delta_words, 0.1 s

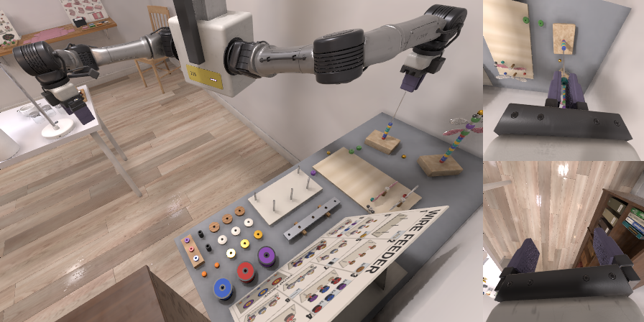R -557 363 601, 0 100 0, 79 0 -61, 94. L 491 395 651, 0 100 0, 84 0 55, 12. Base. Camera 1450, -7 72 69, 100 10 0

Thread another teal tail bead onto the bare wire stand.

R right 0 L down 5 close 3 B500500500
